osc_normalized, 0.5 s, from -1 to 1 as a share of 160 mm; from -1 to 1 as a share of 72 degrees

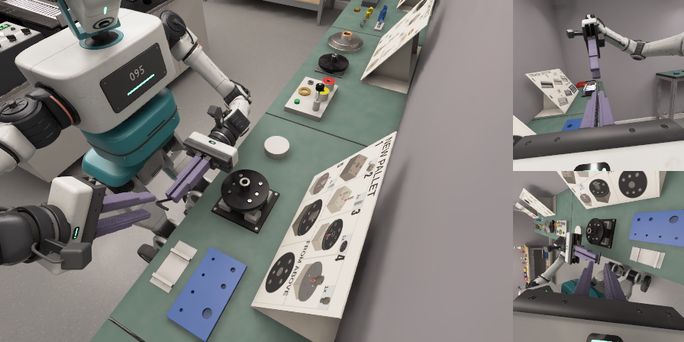R 392 -274 248, 1 71 -71, -1 -71 -71, 25. L 393 -205 193, -2 -100 -1, -100 2 1, 5. Base. Camera 710 -409 695, -29 54 -79, 89 46 -1

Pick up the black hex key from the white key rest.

[-0.001, 0.217, -0.208, 0.000, 0.000, 0.000, 0.72, 0.000, 0.000, 0.000, 0.000, 0.000, 0.000, 1.00, 0.000, 0.000, 0.000]
